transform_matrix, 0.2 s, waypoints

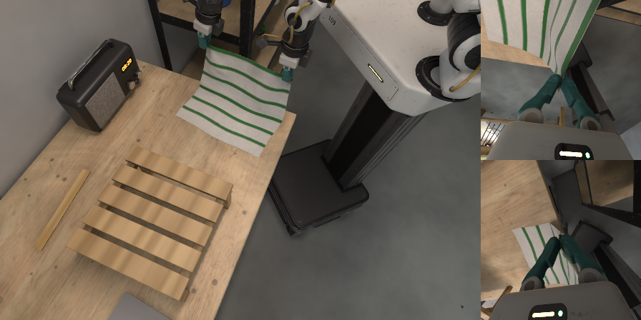R 464 -276 154, 13 -12 -98, -77 -64 -3, 1. L 289 -72 152, 0 0 -100, -76 -65 0, 1. Camera 658 425 771, -20 -42 -88, -92 38 3
right matrix: 0.629 -0.766 0.132 0.464 -0.758 -0.642 -0.116 -0.276 0.174 -0.027 -0.984 0.154; gripper: 0.001
left matrix: 0.645 -0.764 0.001 0.289 -0.764 -0.645 0.001 -0.072 0.000 -0.001 -1.000 0.152; gripper: 0.001

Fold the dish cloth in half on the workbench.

right matrix: 0.623 -0.772 0.130 0.461 -0.763 -0.635 -0.117 -0.274 0.173 -0.027 -0.985 0.147; gripper: 0.002
left matrix: 0.638 -0.770 0.000 0.289 -0.770 -0.638 0.002 -0.070 -0.001 -0.001 -1.000 0.147; gripper: 0.000
